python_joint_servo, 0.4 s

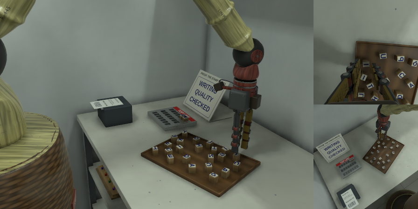R joints -12 37 28 74 0 42 56, 679 138 62, -1 0 -100, -70 -71 1, 28. Torso joints 255. Base. Camera 330 -682 531, 11 92 -37, 99 -13 0
arm.servo_j([-0.208, 0.639, 0.485, 1.288, 0.003, 0.733, 0.982])
arm.gripper.move(0.028)
torso.move(0.255)
base.move(0.000, 0.000, 0.000)

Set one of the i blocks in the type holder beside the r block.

arm.servo_j([-0.208, 0.645, 0.490, 1.287, 0.000, 0.719, 0.985])
